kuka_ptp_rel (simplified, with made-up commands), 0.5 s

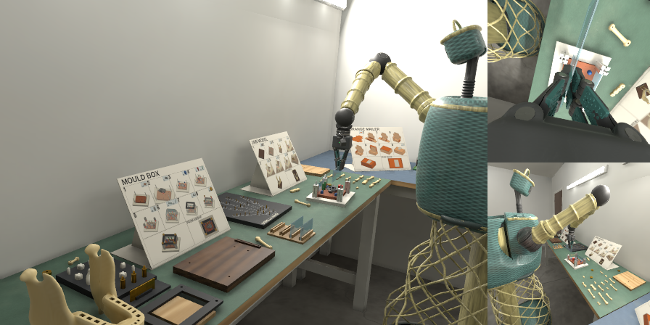R joints 132 29 50 130 -69 -56 -4, 530 -50 1044, 0 1 -100, 100 -9 0, 3. Torso joints 684. Base. Camera 244 1921 1487, 36 -91 -22, -93 -37 4

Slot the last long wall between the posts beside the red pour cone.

PTP_REL {A1 3.26, A2 10.11, A3 -5.82, A4 5.27, A5 -3.94, A6 -1.69, A7 -5.19}
GRIP(0.0)
